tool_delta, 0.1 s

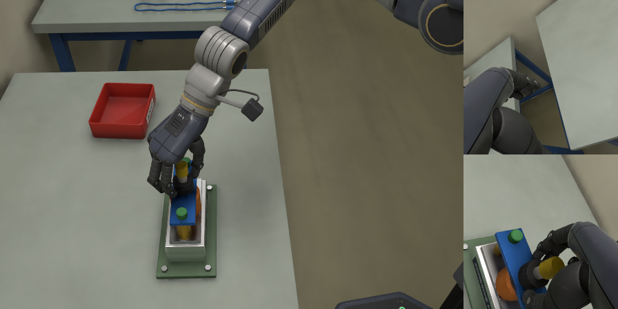R -93 613 540, 0 100 1, -74 0 -67, 39, tips 15 20 124, 24 74 126, 6 74 125, -10 40 65, -21 39 59. L 115 484 78, 0 100 0, 98 0 18, 96, tips 15 12 123, 21 -106 124, 4 -106 125, -13 -107 122, -28 -104 102. Base. Camera 760, -1 71 70, 100 1 0

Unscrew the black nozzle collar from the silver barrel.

R502500500500500529500t500500500i501500500m500500500r500500500l500500500 L500500500500500500500 B500500500
